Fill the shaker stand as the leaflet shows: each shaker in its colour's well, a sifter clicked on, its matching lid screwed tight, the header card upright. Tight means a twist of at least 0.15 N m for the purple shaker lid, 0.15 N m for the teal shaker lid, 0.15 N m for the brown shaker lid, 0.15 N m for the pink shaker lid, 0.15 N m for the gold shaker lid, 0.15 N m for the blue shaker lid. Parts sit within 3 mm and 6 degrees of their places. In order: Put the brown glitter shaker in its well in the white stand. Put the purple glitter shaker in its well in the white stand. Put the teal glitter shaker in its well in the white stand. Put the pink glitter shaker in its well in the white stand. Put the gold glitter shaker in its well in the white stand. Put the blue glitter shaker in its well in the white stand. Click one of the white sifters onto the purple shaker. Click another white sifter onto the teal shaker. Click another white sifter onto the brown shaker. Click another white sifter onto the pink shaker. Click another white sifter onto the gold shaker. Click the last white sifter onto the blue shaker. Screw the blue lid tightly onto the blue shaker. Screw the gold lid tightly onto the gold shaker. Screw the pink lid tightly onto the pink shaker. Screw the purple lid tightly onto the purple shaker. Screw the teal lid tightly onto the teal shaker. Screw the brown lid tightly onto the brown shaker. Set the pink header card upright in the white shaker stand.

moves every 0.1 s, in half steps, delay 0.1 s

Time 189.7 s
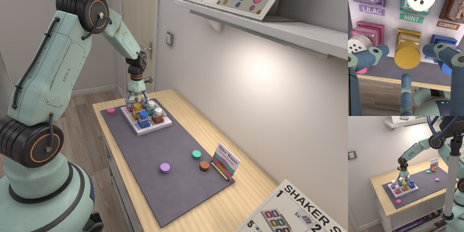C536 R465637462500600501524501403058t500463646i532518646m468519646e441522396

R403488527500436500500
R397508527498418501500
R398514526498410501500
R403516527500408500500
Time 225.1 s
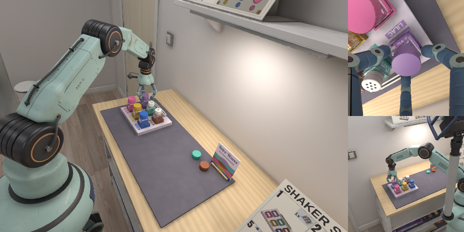C536 R473643489500600500556500583053t500465646i530517646m470517647e446545415

hold
Rt500504500i496498500m505498500
hold
Rt500504500i496498500m505497500
Rt500504500i496497500m505497500
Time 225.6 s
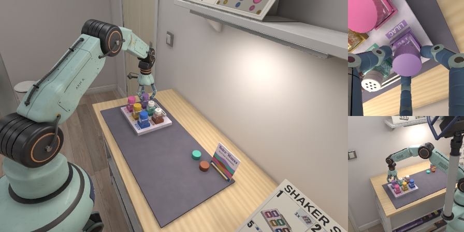C536 R473643489500600500556500583047t500468646i527516647m473516647e446545415

Rt500504500i496497500m505497500
Rt500504500i496497500m505497500
Rt500501500i498499499m502499499
Rt500508497i488493495m512493495
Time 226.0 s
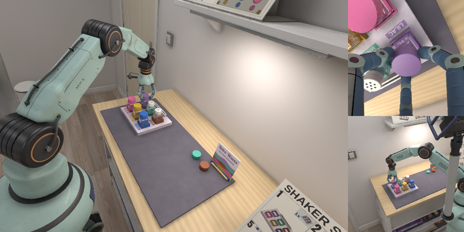C536 R473643489500600500556500583039t500472647i525514647m477513647e446545415

Rt500516493i479488489m521488488
Rt500521491i473484485m527485484
Rt500515494i480489491m519489490
Rt500514494i481490491m518490491
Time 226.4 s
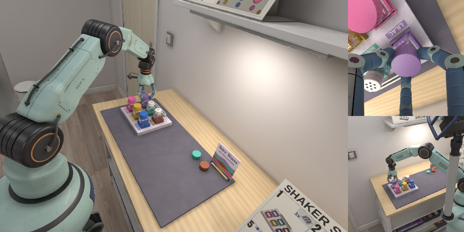C536 R473643489500600500556500583036t500473646i523513646m479512646e446545415

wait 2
R500500500500546500500
R498500501500592500500
R498500501500608500500t500515494i480489490m519488490
R500498500500610500500t500517493i477488488m521487488
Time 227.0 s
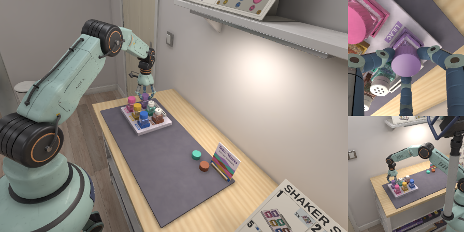C536 R473643489500600500580500560036t500473646i524513646m479513646e446545415

R500498500500608500500t500519492i475487487m524486487
R498500501500608500500t500520491i473486485m525485485
R498500501500608500500
R501500502500606500500
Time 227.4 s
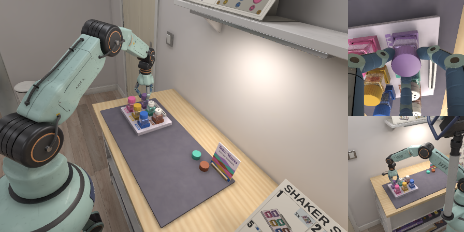C536 R473643490500600500598500482036t500474646i523513646m479513646e446545415

R503500501500584500500
R503500501499558498500
R501500502501546497500t500517493i476488488m522486488
R501500502502544499500t500513495i481491492m517489492
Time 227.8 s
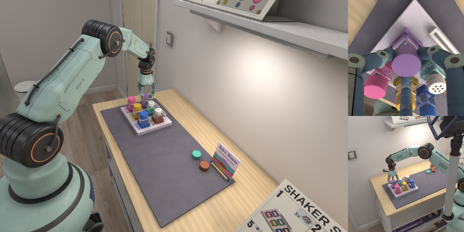C536 R473643490500600500569500428036t500474646i523513646m479513646e446545415

R501500502500544500500t500515494i478490490m519487490
R503500501500544500500t500518492i475489487m521485488
R501500502502534499500t500520491i471488485m523483486
R501500502502522499500m522482486
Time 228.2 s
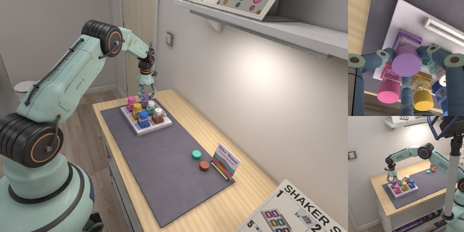C536 R473643490500600500542500409036t500474646i525512646m480514646e446545415

R501500502500516500500
R500500500500498500500m521481486
hold
Ri470489484
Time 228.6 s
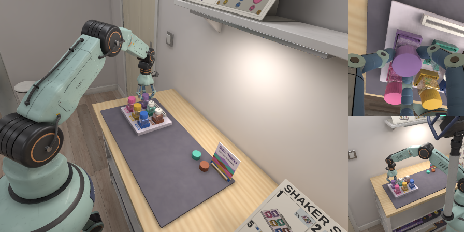C536 R473643490500600500534500406035t500474645i525512646m480514646e446545415

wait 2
Rt500516494i476490489m518486490
Rt500506498i490496497m507494497
Rt500499500i501500500m499500500
Rt500497500i502502500m498501500
Rt500496500i504503500m496502500
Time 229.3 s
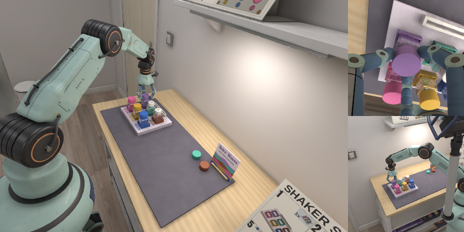C536 R473643490500600500535500406039t500472646i526513647m479514646e446545415

Rt500491500i507505500m490505500
Rt500493500i506504500m490504500
Ri503503500m493503500
R500496500m497501500
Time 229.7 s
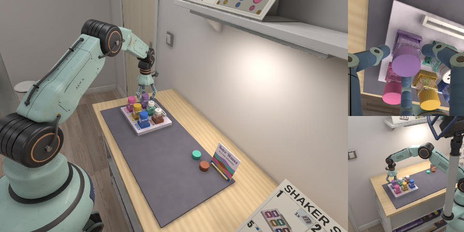C536 R473643490500600500535500406056t500464646i532517647m469518646e446545415

R503474497t500499501
R506450489500498500500
R528452463500484500500
R555470434500466500500
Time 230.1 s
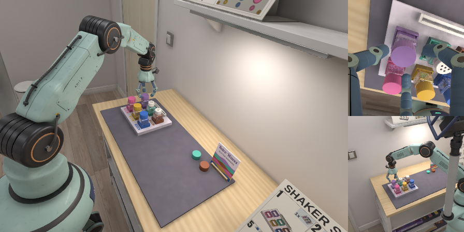C536 R474637488500600500537500407058t500463647i532518647m468519646e446542413

R570490418500450500500
R574502412500438500500
R573506410498430501500
R573504408497424499500
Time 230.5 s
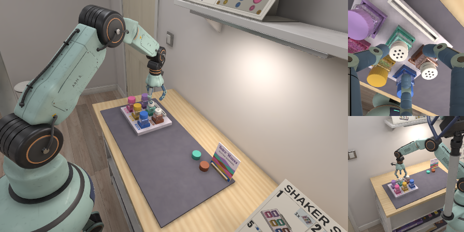C536 R489635470500600501570501429058t500463647i532518647m468519646e451533403

R576506404499418498500
R579510403500414500500
R578512406498412501500
R579508407497410499500
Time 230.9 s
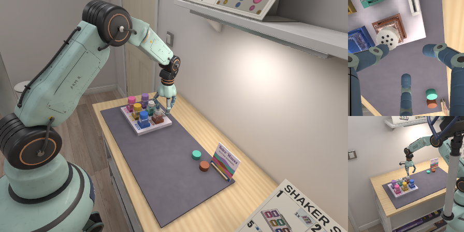C536 R506637449500600501599501483058t500463647i532518647m468519646e459528392

R576504406499412498500
R573504403499412498500
R571506404499412498500
R572510406498416501500
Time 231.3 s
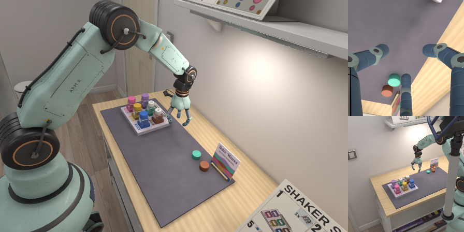C536 R522638428500600501588500548058t500463647i532518647m468519646e466527383

R573506408498422501500
R574504407499424498500
R569518414499432498500
R559538426497442499500
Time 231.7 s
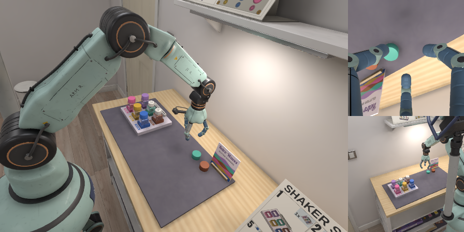C536 R538639408500600501547499588058t500463647i532518647m468519646e474528374

R537556457497460499500
R514562486499478498500
R502542499
R498516501
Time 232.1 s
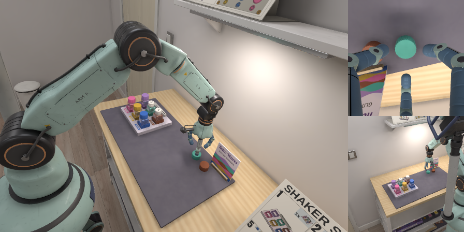C536 R545651400499600500523500597058t500463647i532518647m468519646e482535372

hold
hold
R500522500
R500542500
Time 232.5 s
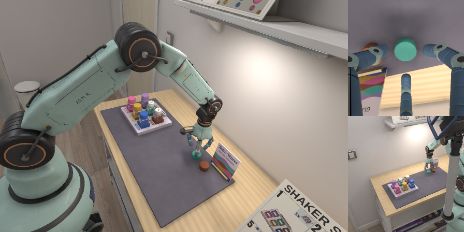C536 R545652400500600500524500597058t500463647i532518647m468519646e482536372

R502546499
R502538499
R499524498
hold
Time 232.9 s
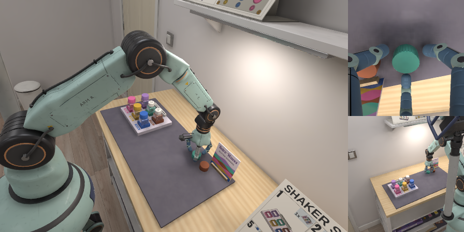C536 R545661400500600500524500597058t500463647i532518647m468519646e485540374

hold
hold
Rt500506500i496497500m504497500
hold
Rt500506500i496498500
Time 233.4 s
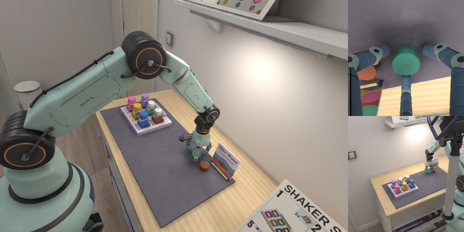C536 R545662400500600500524500597056t500464647i531518647m469518646e486541374

Rt500506500i495498500m504498500
Rt500506500i495498500m504498500
Rt500506500i496497500m504498500
Rt500506500i496497500m504498500
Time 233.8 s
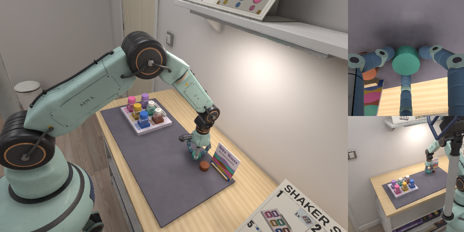C536 R545662400500600500524500597042t500473647i525515647m473515646e486541374

Rt500504499i496498499m503498499
Rt500509496i488493495m511493496
Rt500515493i481489490m519489491
Rt500516492i479488489m521488490
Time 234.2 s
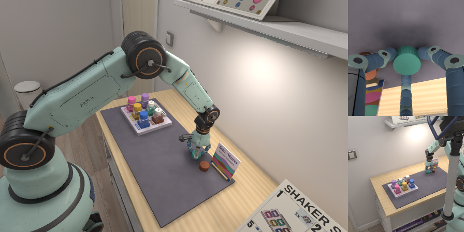C536 R545662400500600500524500597038t500475647i524514647m475515647e486541374

Rt500515493
hold
hold
R499468503
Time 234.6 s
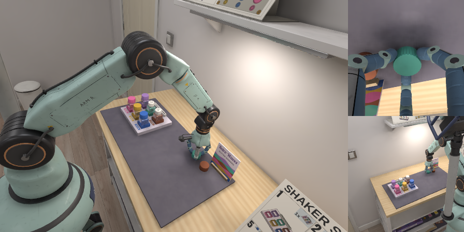C536 R545662400500600500524500597036t500477646i523513646m475515646e486541374

R494438507500496500500
R477420529500474500500
R461420553500452500500
R447440567498436501500i480490490
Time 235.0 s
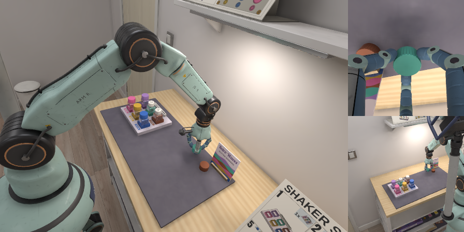C536 R543651403500600500516500599036t500477646i523513646m475515646e481534373

R439464572498426501500
R440478574501422502500
R441484572501422502500
R444486568501422502500
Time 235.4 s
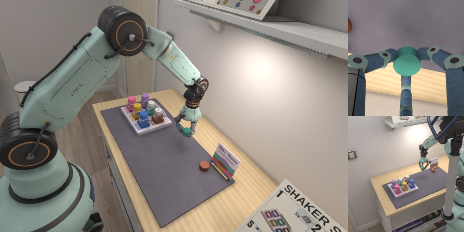C536 R530641418501600500463500593036t500477646i523513646m475515646e471528378

R445486568500420500500
R448486564500422500500
R448486562501422502500
R449488560501422502500
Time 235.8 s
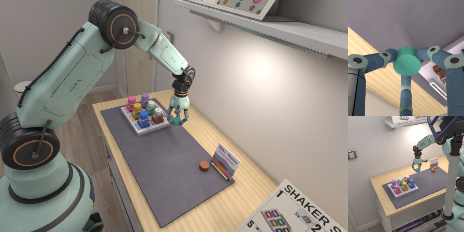C536 R518638433501600500417501556036t500477646i523513646m475515646e465526384

R451488559500422500500t500514494i480491491m521488490
R449486562500422500500
R447486567501422502500
R442486571501422502500
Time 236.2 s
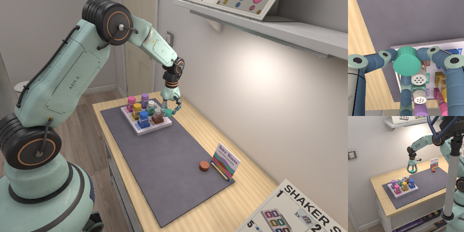C536 R507635446501600499400501500036t500477646i523513646m475514646e459526389

R436486576500422500500
R431488580500424500500
R430490582501428502500
R444506568501452502500
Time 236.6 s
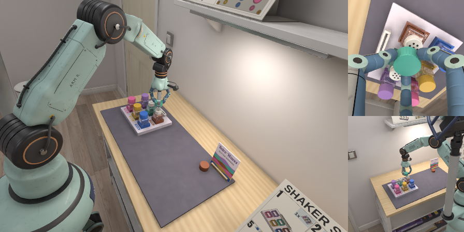C536 R493632462501600499417500445036t500477646i523514646m475514646e453528397

R460522551500476500500
R478518526502490499500
hold
hold
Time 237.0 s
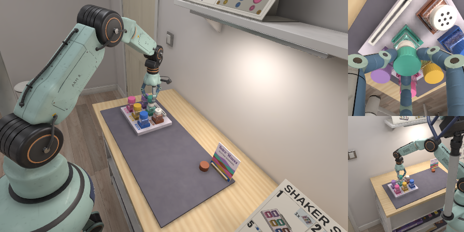C536 R484634474501600499433500426036t500477646i523513646m475514646e450533404

R502500499i479492490
R503502501499502503500
R503504503495502504500
R508506503492500507500i480491491m522490490
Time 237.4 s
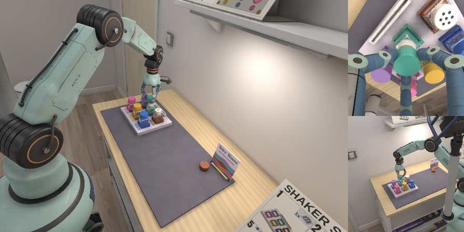C536 R484634474500600499432500426036t500477646i522514646m475514646e450533404

R510508504490500508500
R510510504490500508500
R508508503491500510500
R504508500491500510500
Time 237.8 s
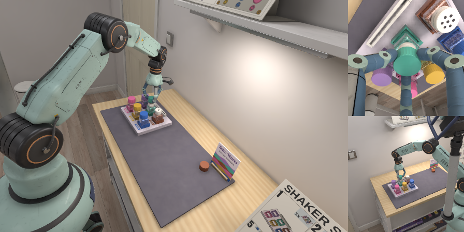C536 R486636474494600493433491427036t500477646i522514646m475515646e453539407

R501506497494500507500
R496504495
R495502493504500494500
R495504493514500486500
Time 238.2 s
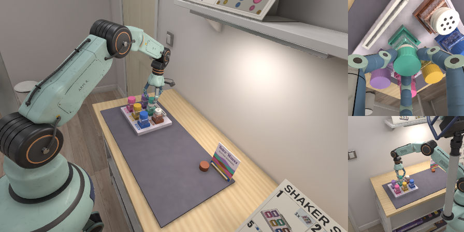C536 R486637474489599489433484427036t500477646i522514646m475515646e455543409

R496506495516500485500
R497508497513500488500
R499512498508500493500
R500516500t500513495i479492491
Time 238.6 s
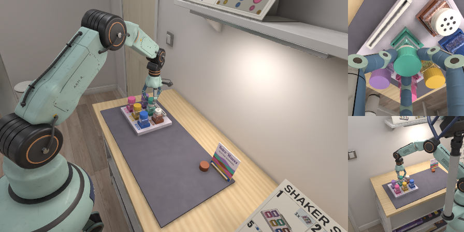C536 R485637473499600499432498426036t500477646i523514646m475515646e452535405

R501500502500500500500
hold
hold
hold
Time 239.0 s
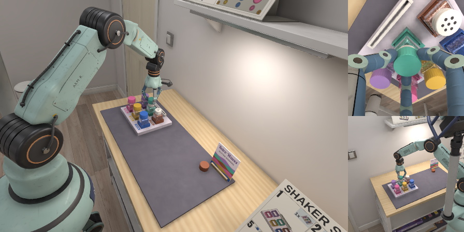C536 R485637473499600500432500426036t500477646i523514646m475515646e451534404

hold
hold
R502490499499500498500
R501480497
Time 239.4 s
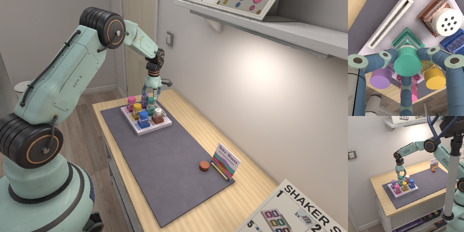C536 R485637473500600500432500426036t500477646i523514646m475515646e451534404

R502482499
hold
hold
Ri478493491m522489490
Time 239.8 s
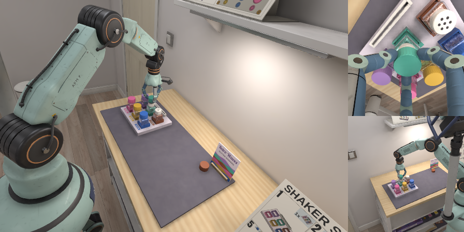C536 R486635473500600500432500426036t500477646i523514646m475515646e451533403

hold
R496504500498500494500
R492508501498500490500
R489508505498500490500
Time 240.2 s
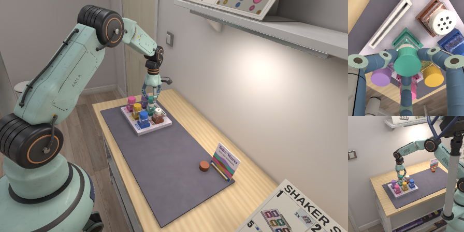C536 R485635473503600499432501426036t500477646i522515646m475515646e450533404

R489508505497500488500
R493508503497500488500
R494508502497500488500
R496508502497500488500
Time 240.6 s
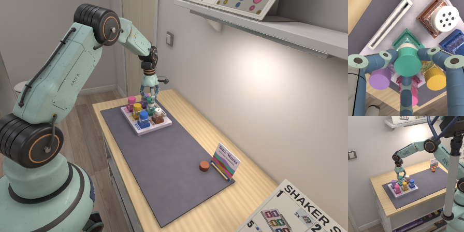C536 R484637474511599497433506426036t500477646i522515646m475515646e447533405

R500506500
R504504498
R507506497502500510500t499511495i478492490m523490490
R508506499505500522500
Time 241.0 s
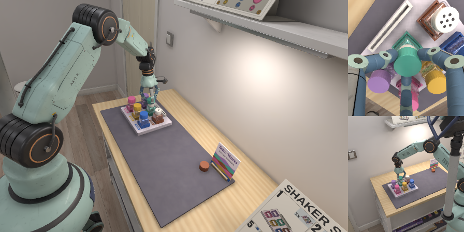C536 R484638474515599496433507426036t500478646i522515646m475515646e446533406

R506508500506500521500
R503506501506498515500
R500510500
R500510500502500504500
